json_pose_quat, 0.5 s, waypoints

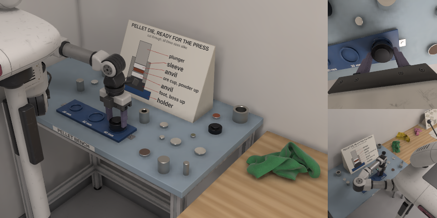R 550 -59 48, 1 1 -100, 0 -100 -1, 58. Base. Camera -449 -1058 992, 66 52 -54, 62 -79 0
{"arm": {"position": [0.550, -0.059, 0.048], "rotation": [0.003, -1.000, -0.001, -0.004], "gripper": 0.058}, "base": [0.000, 0.000, 0.000]}

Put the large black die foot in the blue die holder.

{"arm": {"position": [0.553, -0.057, 0.039], "gripper": 0.049}}
